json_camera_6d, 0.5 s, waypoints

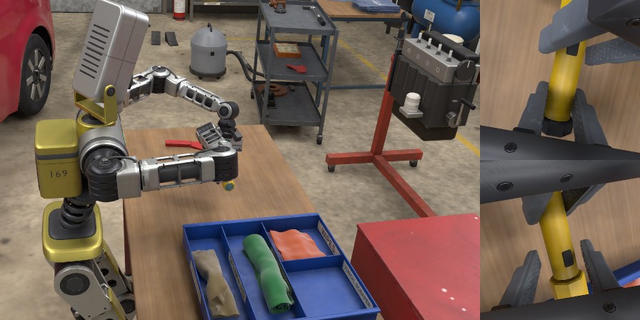R -52 58 1892, 24 67 71, 93 -37 3, 46. L -60 36 1939, -9 98 18, -96 -4 -28, 27. Base. Camera 1130, 7 -87 -49
{"right": {"position": [-0.052, 0.058, 1.892], "rotation": [-0.279, -0.649, 0.708, 0.930, -0.367, 0.029], "gripper": 0.046}, "left": {"position": [-0.060, 0.036, 1.939], "rotation": [0.264, 0.199, -0.944, -0.960, -0.042, -0.277], "gripper": 0.027}, "base": [0.000, 0.000, 0.000]}

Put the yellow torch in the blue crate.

{"right": {"position": [-0.049, 0.057, 1.893], "rotation": [-0.290, -0.679, 0.674, 0.931, -0.364, 0.034], "gripper": 0.049}, "left": {"position": [-0.060, 0.036, 1.939], "rotation": [0.238, 0.203, -0.950, -0.971, 0.032, -0.237], "gripper": 0.020}, "base": [0.000, 0.000, 0.000]}
